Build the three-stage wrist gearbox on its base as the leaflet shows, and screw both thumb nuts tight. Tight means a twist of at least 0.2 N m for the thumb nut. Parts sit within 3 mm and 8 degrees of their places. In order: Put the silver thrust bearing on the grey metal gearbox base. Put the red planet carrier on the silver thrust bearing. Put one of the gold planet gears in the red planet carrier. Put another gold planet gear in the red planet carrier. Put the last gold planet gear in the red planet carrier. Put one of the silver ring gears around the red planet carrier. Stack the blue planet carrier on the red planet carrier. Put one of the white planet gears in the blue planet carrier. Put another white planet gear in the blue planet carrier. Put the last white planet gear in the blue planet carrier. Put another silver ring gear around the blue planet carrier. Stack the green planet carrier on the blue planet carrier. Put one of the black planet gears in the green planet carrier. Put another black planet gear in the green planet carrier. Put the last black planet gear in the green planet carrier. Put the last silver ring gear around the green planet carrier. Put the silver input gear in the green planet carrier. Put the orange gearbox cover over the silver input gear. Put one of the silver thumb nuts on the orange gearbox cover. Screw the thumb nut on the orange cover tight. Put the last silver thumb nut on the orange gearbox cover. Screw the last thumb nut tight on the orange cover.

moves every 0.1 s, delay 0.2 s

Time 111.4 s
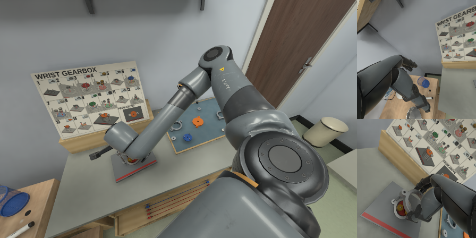C545 R441619325501600500450501587063t516507624i527586625m506587625r487542557e528536342 L390540277500600500589500454096t517513622i529394623m506393625r482393621e386522186 E462545

hold
R500500500499501500500
R500502500498501499500
R500503500497500499500
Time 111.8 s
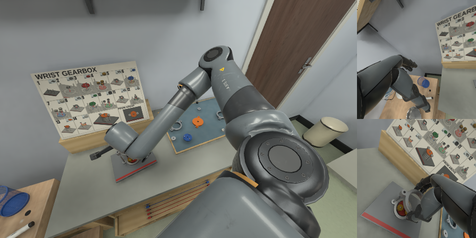C544 R441619325500600500450501587063t516507624i527586625m506587625r487542557e528536342 L390540277500600500589500454096t517513622i529394623m506393625r482393621e386522187 E462545

R500503500
R500503500
R500502500500502500500
hold
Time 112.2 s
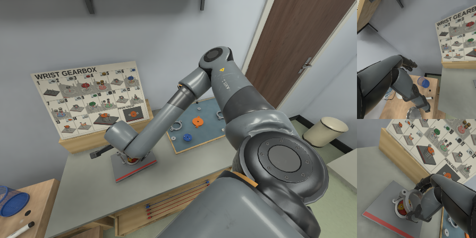C544 R441621325501600496451504587063t516507624i527586625m506587625r487542557e529536342 L390540277500600500589500454096t517513622i529394623m506393625r482393621e386522186 E462545

R500500499500499500500
R500500499500496500500
R500501500
R500501500500501500500
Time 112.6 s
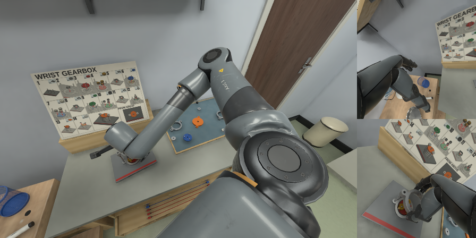C544 R441621325501600496452504587063t516507624i527586625m506587624r487542557e528537342 L390540277500600500589500454096t517513622i529394623m506393625r482393621e386522186 E462545

R500501500
R499501500
hold
hold
